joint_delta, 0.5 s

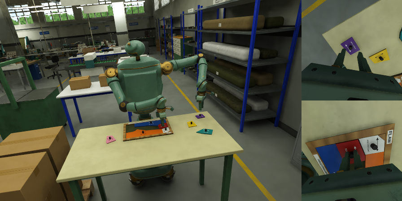R joints 51 -10 -75 81 86 -125 33, 343 122 26, 0 1 -100, 100 1 0, 13. L joints 33 103 -60 123 100 -67 94, 276 473 89, 0 0 -100, 76 -65 0, 37. Torso joints 368. Base. Camera 1559 -68 768, -92 9 -39, 13 99 -9

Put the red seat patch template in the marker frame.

R497498499492491508492487 L500500500500500500499500 B500500500
